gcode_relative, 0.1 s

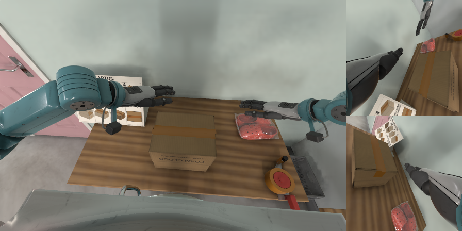R 396 -302 1121, -1 1 -100, 77 64 0, 30, tips 58 103 74, 26 143 97, 4 153 102. L 366 99 1197, 10 -10 -99, -74 66 -14, 30, tips 55 -104 74, 27 -143 96, 4 -153 102. Base. Head 4 54. Camera 92 5 1568, 59 4 -81, 7 -100 0

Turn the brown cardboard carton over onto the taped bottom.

T1 G91 G1 X-1.9 Y3.8 Z-0.5 A2.4 B1.8 C-2.3 S29.2
T2 G91 G1 X-0.8 Y1.7 Z-2.9 A-2.5 B1.7 C2.1 S29.8
